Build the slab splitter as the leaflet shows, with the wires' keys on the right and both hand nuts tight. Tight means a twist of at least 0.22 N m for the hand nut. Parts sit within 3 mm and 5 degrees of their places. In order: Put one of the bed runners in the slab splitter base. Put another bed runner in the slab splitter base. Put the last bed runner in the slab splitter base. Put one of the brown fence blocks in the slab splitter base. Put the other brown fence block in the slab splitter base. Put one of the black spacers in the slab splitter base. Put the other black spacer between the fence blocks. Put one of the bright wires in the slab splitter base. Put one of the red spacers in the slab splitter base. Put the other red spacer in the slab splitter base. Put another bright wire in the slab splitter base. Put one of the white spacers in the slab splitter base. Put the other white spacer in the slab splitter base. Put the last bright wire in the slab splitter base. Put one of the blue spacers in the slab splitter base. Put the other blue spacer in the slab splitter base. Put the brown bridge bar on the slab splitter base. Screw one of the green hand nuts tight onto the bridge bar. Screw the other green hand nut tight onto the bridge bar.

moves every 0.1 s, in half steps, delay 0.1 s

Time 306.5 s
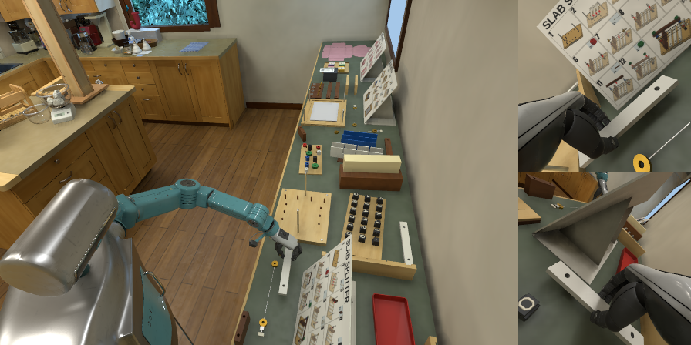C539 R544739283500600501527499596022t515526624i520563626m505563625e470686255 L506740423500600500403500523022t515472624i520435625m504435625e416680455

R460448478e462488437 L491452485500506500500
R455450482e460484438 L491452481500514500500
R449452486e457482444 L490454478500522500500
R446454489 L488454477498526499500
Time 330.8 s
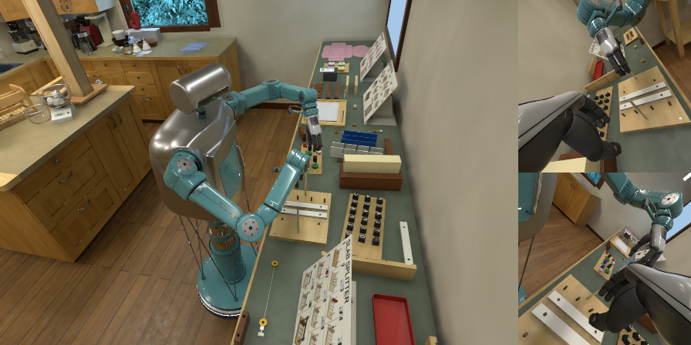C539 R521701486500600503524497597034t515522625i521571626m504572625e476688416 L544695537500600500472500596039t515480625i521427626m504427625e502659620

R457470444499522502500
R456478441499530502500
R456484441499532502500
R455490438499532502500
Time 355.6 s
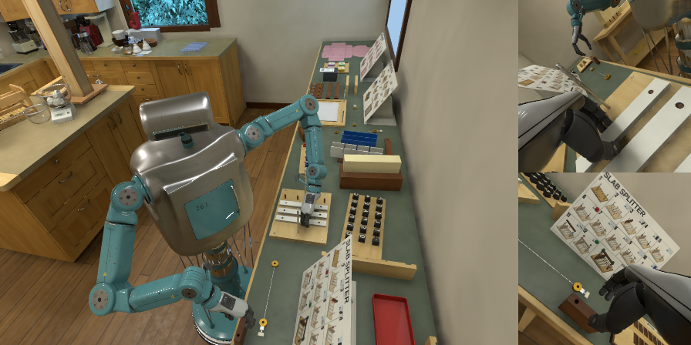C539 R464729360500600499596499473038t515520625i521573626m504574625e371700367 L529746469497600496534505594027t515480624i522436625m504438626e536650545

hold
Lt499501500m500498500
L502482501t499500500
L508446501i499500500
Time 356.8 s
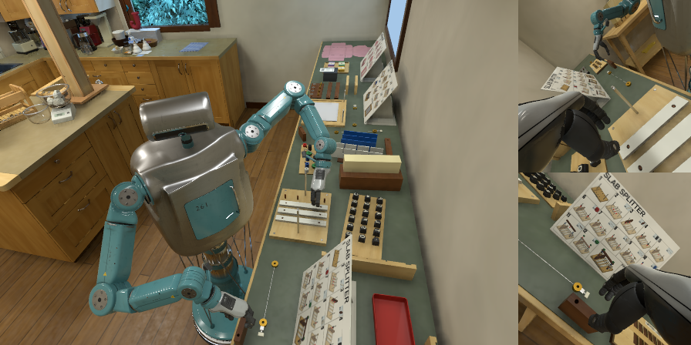C539 R464729360501600499596499473038t515520625i521573626m504574625e371700367 L540714472499600497525503597033t515477624i521429625m504430625e523638556

L546442510503486499500
L525470507
hold
hold
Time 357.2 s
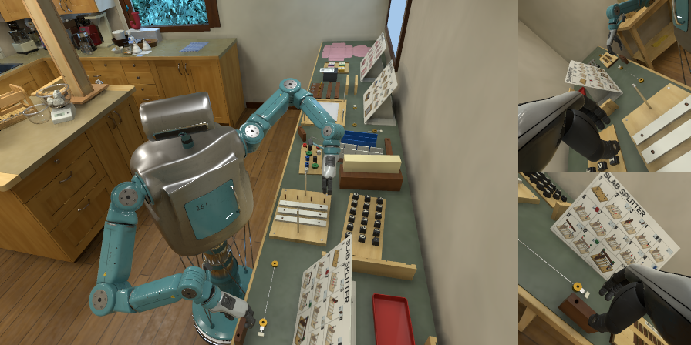C539 R464729360500600499596499473038t515520625i521573626m504574625e371700367 L549702475500600499516501599033t515477624i521429625m504430625e521636557

hold
hold
hold
L498502499
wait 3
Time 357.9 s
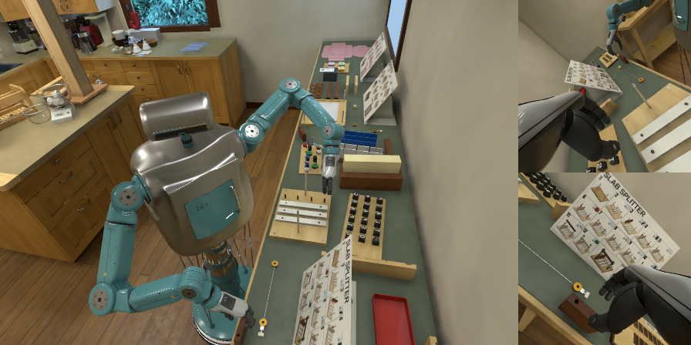C539 R464729360500600499596499473038t515520625i521573626m504574625e371700367 L549702475500600499516501599033t515477624i521429625m504430625e521636557

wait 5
R499520502
R498540504502500501500
R498550504
R499550502
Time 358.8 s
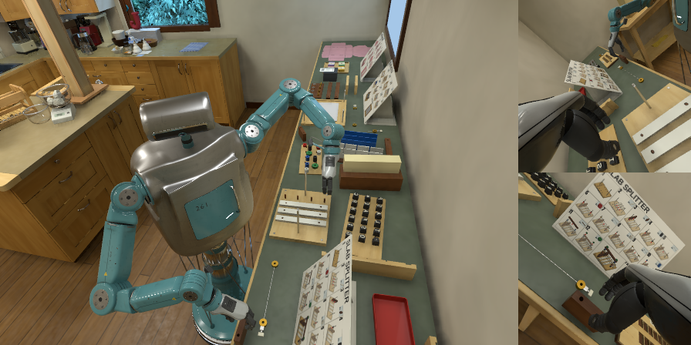C539 R464734360500600500596500473038t515520625i521573626m504574625e370701368 L549702475500600499516501599033t515477624i521429625m504430625e521636557

R499550502
R499546502
R499530502
hold
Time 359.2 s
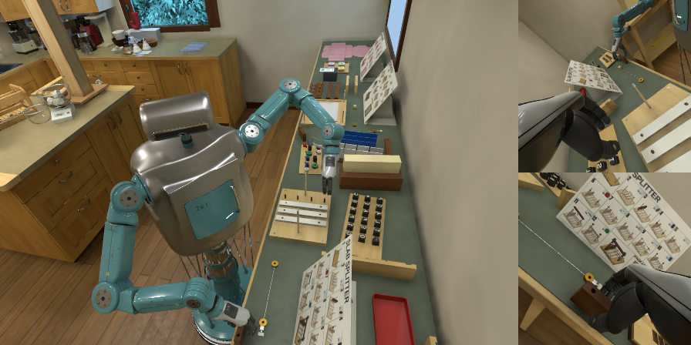C539 R464744361500600500596500473038t515520625i521573626m504574625e369704371 L549702475500600499516501599033t515477624i521429625m504430625e521636557

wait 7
R502500501
R504500500t500504500i500496500m500497500
R504500500t500507500i500494500m500495500
Ri500494500m500495500
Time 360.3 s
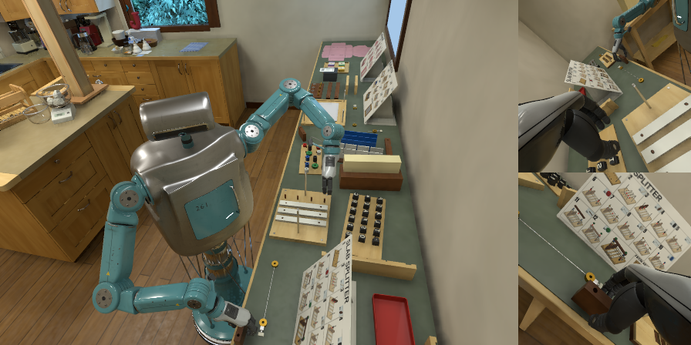C539 R464745361500600500596500473037t515521625i521572626m504573625e369705372 L549702475500600499516501599033t515477624i521429625m504430625e521636557

Rt500506500i500494500m500495500
Rt500505500i500494500m500495500
Rt500505500i500494500m500495500
Rt500505500i500494500m500495500
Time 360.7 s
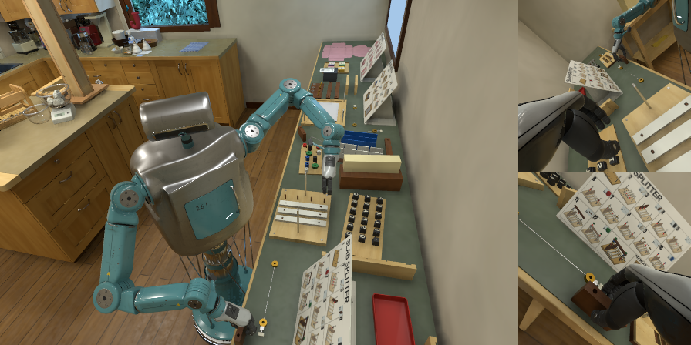C539 R465745361500600500596500473022t515529625i521565626m504567626e369705372 L549702475500600499516501599033t515477624i521429625m504430625e521636557

Rt500501500i500498500m500495500
Rm500494499
R500500500t500506498i499495498m500499499
Rt501514496i499491497m500498498
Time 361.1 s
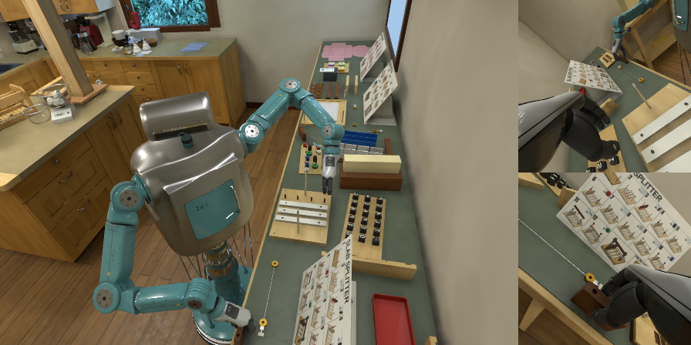C539 R465745361500600500596500473018t515529625i521562626m504561626e369705372 L549702475500600499516501599033t515477624i521429625m504430625e521636557

Rt502520494i499488496m500497498
Rt502520494i499487496m500495498
hold
hold
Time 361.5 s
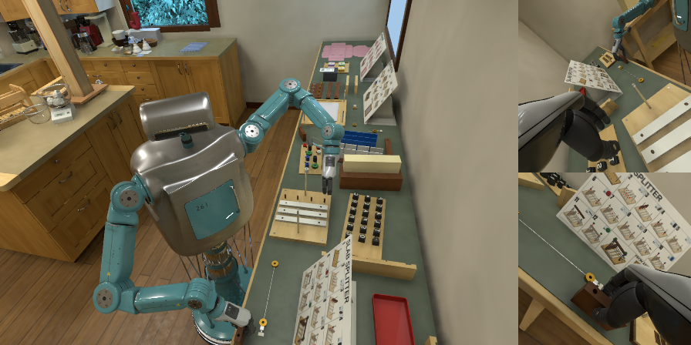C539 R465745361500600500596500473015t515532625i521561626m504562625e369705372 L549702475500600499516501599033t515477624i521429625m504430625e521636557

hold
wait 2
R500460500
R502420501
R504402502499496502500
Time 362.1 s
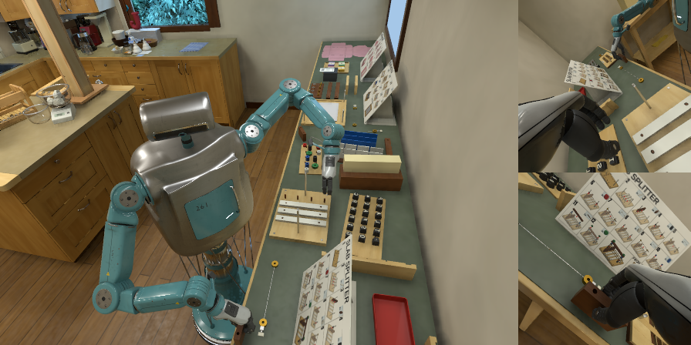C539 R465739361500600500596500473015t515532625i520561626m504562625e370704371 L549702474500600499516501599033t515477624i521429625m504430625e521636557

R503404503501490503500
R505404504500484500500
R506406505500480500500
R508408508500480500500
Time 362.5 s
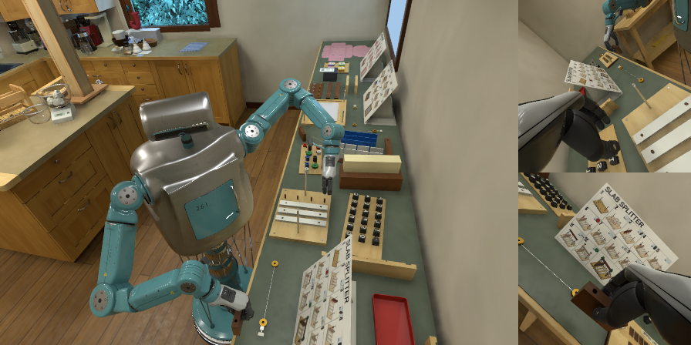C539 R465719362500600500598500481015t515532625i520561626m504562625e374698364 L549702474500600499516501599033t515477624i521429625m504430625e521636557

R509408510500478500500
R511408514500478500500
R513414515502480501500
R509446510502488501500
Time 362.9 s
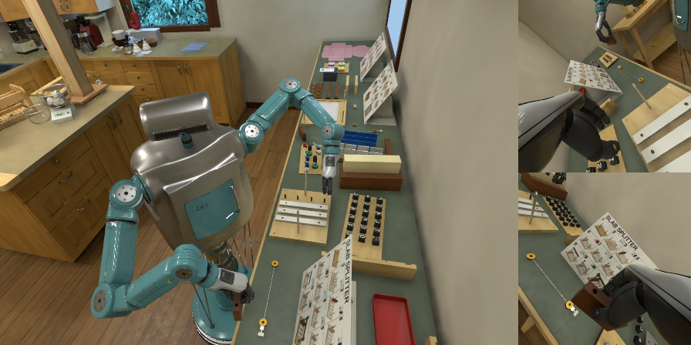C539 R468699364500600500600500497015t515532625i520561626m504562625e381689358 L549702475500600499516501599033t515477624i521429625m504430625e521636557

R503480503
hold
R500500500500500500500
B500500501
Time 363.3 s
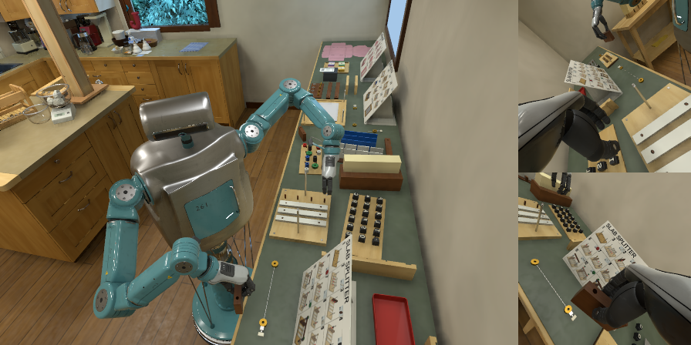C539 R468694365500600500600500501015t515532625i520561626m504562625e385685357 L549702475500600499516501599033t515477624i521429625m504430625e521636557

B498503507
B495507518
L501500503 B492511530
L501500503500500500500 B489515542
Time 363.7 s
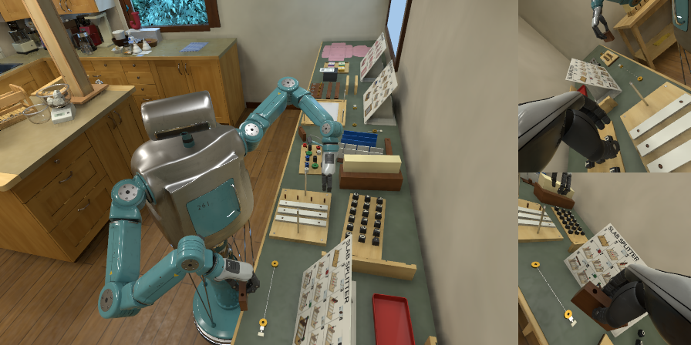C539 R473695369500600500600500505015t515532625i520561626m504562625e388685357 L550702481500600500512500599033t515477624i521429625m504430625e519636561

B487518552
B485521560
B482523567
B481525572
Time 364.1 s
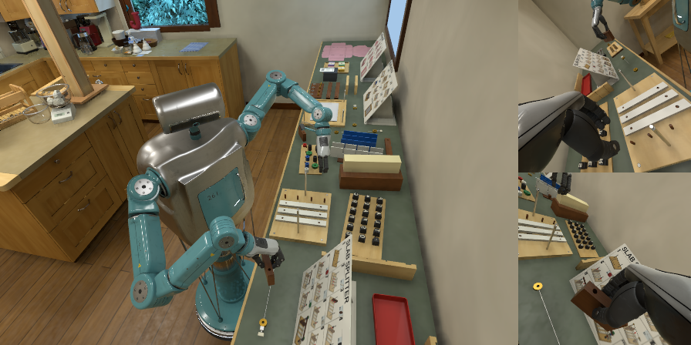C539 R492695389499600500598501521015t515532625i520561626m504562625e409685363 L549702513500600500495500600033t515477624i521429625m504430625e507636584

L498500504 B480526574
B480526574
B481524572
B482523568
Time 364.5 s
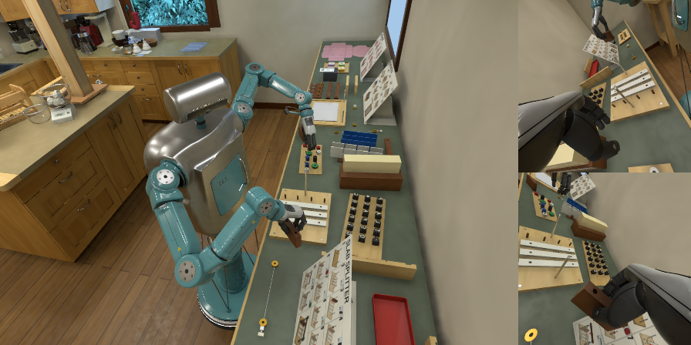C539 R512695422499600500590501543015t515532625i520561626m504562625e437685377 L539702555500600500473501596033t515477624i521429625m504430625e482636615

B484521561
B486519553
B489515543
B492511532
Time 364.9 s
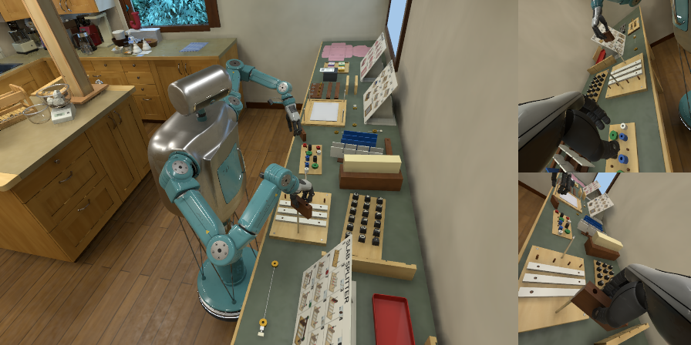C539 R522695450499600499581501559015t515532625i520561626m504562625e457685393 L524702586501600499456501590033t515477624i521429625m504430625e455636635

B495507520
hold
hold
hold
